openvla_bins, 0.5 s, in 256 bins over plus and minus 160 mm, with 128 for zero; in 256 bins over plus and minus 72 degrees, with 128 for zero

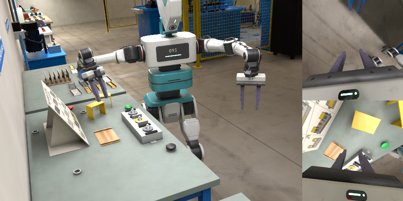R -272 -15 1739, 33 93 18, 57 -34 75, 50. L 484 31 1523, 8 93 37, -95 -4 29, 56. Base. Camera 1606, -8 -93 -37

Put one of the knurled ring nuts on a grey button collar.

129 128 127 128 128 128 100 129 128 129 128 128 128 111 128 128 120
